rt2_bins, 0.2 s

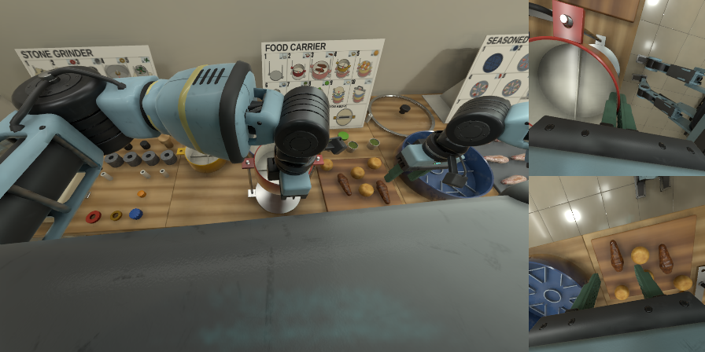R 359 -422 112, 0 0 -100, 4 100 0, 61. L 325 -75 173, 0 1 -100, -100 3 0, 4. Base. Head -6 60. Camera 151 -7 552, 49 -5 -87, -10 -99 0

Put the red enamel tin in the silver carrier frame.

0 128 128 128 128 128 128 115 128 128 124 128 128 128 255 128 128 128 128 128
